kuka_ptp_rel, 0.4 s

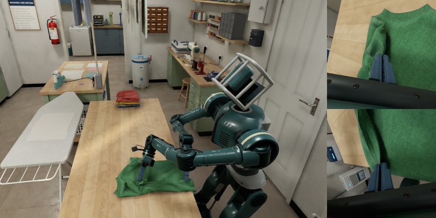R joints 48 31 -77 129 47 -63 92, 304 53 911, 13 64 -76, 1 -77 -64, 3. L joints 81 -7 -103 63 51 -102 64, 552 20 920, 43 57 -71, 1 -78 -62, 2. Torso joints 419. Base. Camera 604 912 1790, -17 -87 -46, -98 18 2

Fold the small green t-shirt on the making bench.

R: PTP_REL {A1 -0.77, A2 2.71, A3 0.50, A4 1.08, A5 0.65, A6 2.04, A7 -1.30}
R: GRIP(4.8)
L: PTP_REL {A1 -0.36, A2 -0.83, A3 -0.08, A4 -1.31, A5 -0.18, A6 0.34, A7 -0.27}
L: GRIP(0.0)
